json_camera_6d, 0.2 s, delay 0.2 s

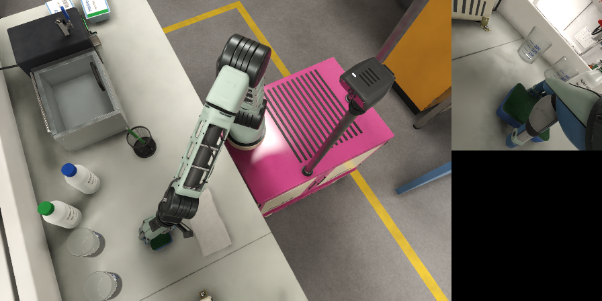R -214 270 977, 0 38 92, -90 41 -17, 79, tips 12 -7 104, 18 85 106, 3 86 105, -11 86 102, -24 85 88. Camera 1027, 1 -39 -92
{"arm": {"position": [-0.214, 0.270, 0.977], "rotation": [0.444, 0.827, -0.344, -0.896, 0.409, -0.173], "gripper": 0.079, "thumb": [0.012, -0.007, 0.104], "index": [0.018, 0.085, 0.106], "middle": [0.003, 0.086, 0.105], "ring": [-0.011, 0.086, 0.102], "little": [-0.024, 0.085, 0.088]}}

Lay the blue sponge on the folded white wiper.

{"arm": {"position": [-0.214, 0.270, 0.977], "rotation": [0.444, 0.827, -0.344, -0.896, 0.409, -0.172], "gripper": 0.057, "thumb": [0.012, 0.007, 0.104], "index": [0.018, 0.076, 0.105], "middle": [0.003, 0.074, 0.105], "ring": [-0.011, 0.074, 0.102], "little": [-0.023, 0.075, 0.092]}}
